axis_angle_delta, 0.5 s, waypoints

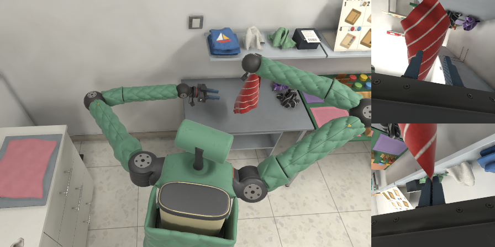R 675 -241 1197, 77 -30 -57, 36 93 0, 2. L 655 -59 945, 20 -96 -20, 98 21 0, 40. Base. Camera -488 7 2120, 61 6 -79, 14 -99 3

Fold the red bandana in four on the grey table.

right position: -0.5 0.2 -0.6; rotation: -0.01 0.01 1.00 11.6; gripper: 0.0
left position: 0.6 -0.1 -0.2; rotation: 0.02 -0.08 -1.00 3.2; gripper: 4.3
base: 0.0 0.0 0.0
